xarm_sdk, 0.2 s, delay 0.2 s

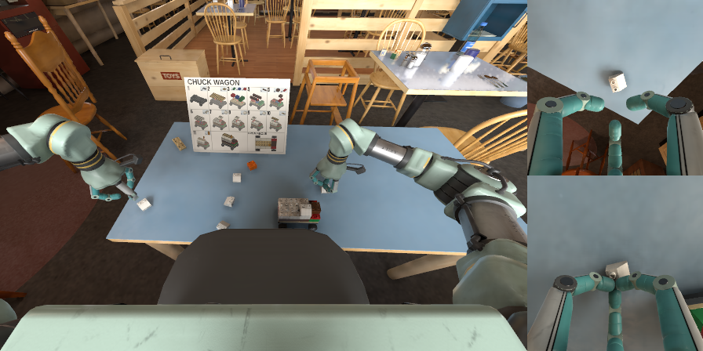R 486 -228 740, 0 0 -100, -72 70 0, 4, tips 0 -9 132, 9 5 133, -9 5 132. L 407 442 803, 0 0 -100, -48 -87 0, 35, tips 0 26 133, 21 -12 132, -22 -13 133. Base. Head 0 52. Camera 100 1 1291, 62 0 -79, 0 -100 0
right.set_servo_cartesian([485.7, -228.1, 739.5, 180.0, -0.3, -134.2])
right.set_gripper_position(23)
right.move_thumb(0.0, -9.5, 132.1)
right.move_index(9.0, 4.7, 132.5)
right.move_middle(-9.0, 4.9, 132.4)
left.set_servo_cartesian([407.5, 442.3, 803.2, 180.0, 0.0, -29.0])
left.set_gripper_position(207)
left.move_thumb(0.0, 25.6, 132.9)
left.move_index(21.5, -12.5, 132.5)
left.move_middle(-21.9, -12.8, 132.8)
base.move(0.0, 0.0, 0.0)
head.move(0.0, 51.6)

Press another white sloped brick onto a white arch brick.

right.set_servo_cartesian([485.8, -228.4, 746.2, 180.0, -0.3, -134.1])
right.set_gripper_position(0)
right.move_thumb(0.0, -3.5, 128.1)
right.move_index(0.0, -0.3, 125.5)
right.move_middle(0.0, -0.1, 125.3)
left.set_servo_cartesian([407.5, 442.0, 803.3, 180.0, 0.0, -29.0])
left.set_gripper_position(204)
left.move_index(21.3, -13.0, 132.4)
left.move_middle(-21.9, -12.9, 132.7)
base.move(0.1, 0.0, 0.0)
head.move(0.1, 51.6)
